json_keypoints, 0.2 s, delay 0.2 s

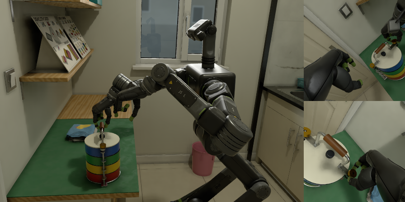R 529 96 206, 0 -3 -100, 97 26 -1, 11, tips 15 29 124, 15 64 126, 7 45 63, -11 43 56, -22 42 51. L 427 313 340, 20 -4 -98, -96 20 -21, 26, tips 15 -18 124, 15 -75 125, 6 -44 74, -10 -40 66, -21 -39 60. Base. Camera 432 1233 700, -11 -94 -31, -99 11 3
{"right": {"points": [529.0, 100.0, 326.3, 514.3, 92.5, 206.4, 543.8, 100.5, 206.2], "thumb": [15.0, 29.0, 124.2], "index": [15.5, 64.0, 125.5], "middle": [6.9, 45.0, 62.6], "ring": [-10.5, 43.4, 56.5], "little": [-22.0, 41.7, 50.8]}, "left": {"points": [402.5, 318.1, 457.8, 404.8, 317.7, 335.6, 449.3, 308.6, 345.3], "thumb": [15.3, -18.1, 124.4], "index": [15.4, -75.3, 125.2], "middle": [5.9, -43.7, 73.8], "ring": [-10.0, -40.3, 66.3], "little": [-21.1, -39.1, 59.8]}, "base": [0.0, 0.0, 0.000]}

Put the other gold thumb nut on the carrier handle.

{"right": {"points": [528.3, 99.9, 324.1, 518.7, 93.7, 204.2, 538.0, 99.0, 204.0], "thumb": [15.5, 39.0, 121.7], "index": [16.4, 53.4, 122.5], "middle": [6.9, 45.0, 62.5], "ring": [-10.2, 43.2, 56.5], "little": [-21.4, 41.7, 51.4]}, "left": {"points": [402.5, 317.9, 457.8, 404.9, 317.5, 335.6, 449.3, 308.4, 345.3], "thumb": [15.7, -17.6, 124.4], "index": [15.3, -75.8, 125.2], "middle": [5.8, -43.6, 73.2], "little": [-20.9, -39.1, 59.9]}}
